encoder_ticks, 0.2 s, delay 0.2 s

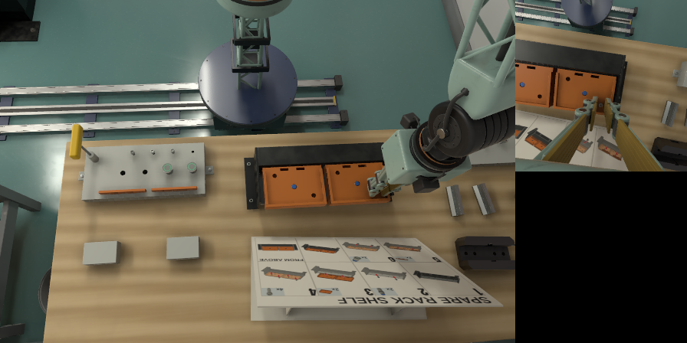R joints -18 52 103 0 25 18, 772 244 101, 0 0 -100, 0 100 0, 18. Torso joints 310. Base. Camera 977 -108 871, -32 8 -94, 7 100 6
1842,2637,3218,2051,2334,2251,18,310,0,0,2048

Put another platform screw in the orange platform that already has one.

1841,2628,3220,2051,2341,2251,17,310,0,0,2048
